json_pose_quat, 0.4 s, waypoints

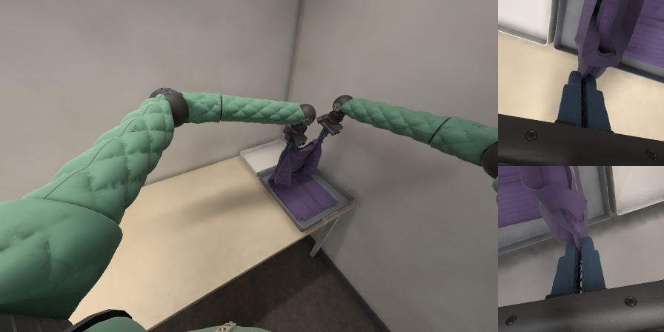R 996 -284 335, 23 16 -96, 78 56 28, 4. L 869 -98 335, 23 16 -96, -78 -55 -28, 3. Base. Camera 153 7 825, 75 10 -66, 13 -99 0
{"right": {"position": [0.996, -0.284, 0.335], "rotation": [0.067, 0.452, 0.881, 0.124], "gripper": 0.004}, "left": {"position": [0.869, -0.098, 0.335], "rotation": [0.125, -0.879, 0.455, -0.069], "gripper": 0.003}, "base": [0.000, 0.000, 0.000]}

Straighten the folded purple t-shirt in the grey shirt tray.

{"right": {"position": [0.968, -0.305, 0.310], "rotation": [0.075, 0.451, 0.878, 0.140], "gripper": 0.001}, "left": {"position": [0.840, -0.120, 0.312], "rotation": [0.138, -0.877, 0.455, -0.075], "gripper": 0.001}}
